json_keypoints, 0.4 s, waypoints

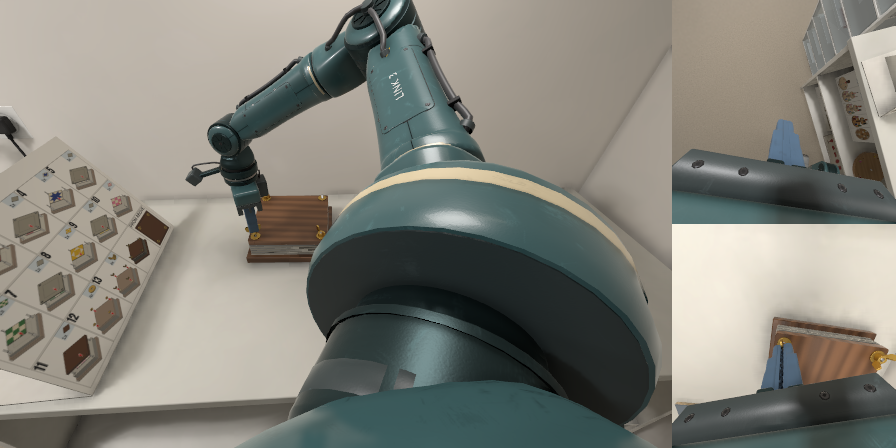R 449 -447 98, -1 0 -100, 75 -67 -1, 2. L 428 251 203, 37 -1 -93, -1 -100 0, 0. Base. Head -64 40. Camera 66 -77 522, 33 -69 -64, -90 -43 0
{"right": {"points": [449.5, -447.3, 217.8, 440.6, -439.8, 97.8, 457.1, -454.4, 97.7]}, "left": {"points": [383.5, 251.8, 313.9, 428.3, 241.0, 202.7, 428.4, 261.0, 202.6]}, "base": [0.0, 0.0, 0.000], "head": [-1.122, 0.699]}

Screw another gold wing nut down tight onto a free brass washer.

{"right": {"points": [449.4, -447.3, 215.0, 441.3, -440.4, 95.0, 456.3, -453.7, 94.9]}, "base": [-0.6, -0.3, 0.000], "head": [-1.110, 0.700]}
